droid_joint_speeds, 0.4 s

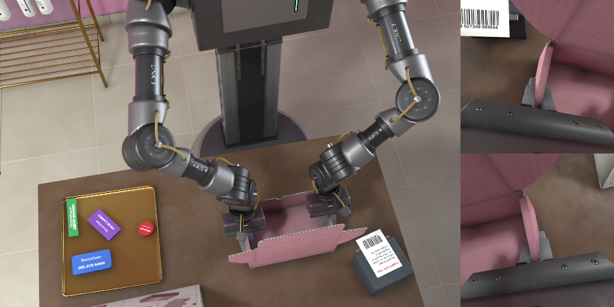R joints 75 16 -120 85 -46 -33 -24, 562 -144 835, 39 -1 -92, 1 -100 1, 9. L joints 71 11 -112 82 -52 -39 -23, 561 91 842, 43 0 -90, 0 -100 0, 9. Torso joints 866. Base. Camera 1062 -228 2391, -45 5 -89, 19 98 -4

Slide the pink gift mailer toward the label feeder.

[-0.04, -0.03, -0.01, -0.05, 0.03, -0.01, -0.01, 1.00, -0.02, 0.04, -0.03, 0.00, 0.07, -0.01, -0.05, 1.00, 0.000, 0.000, 0.000, 0.000]
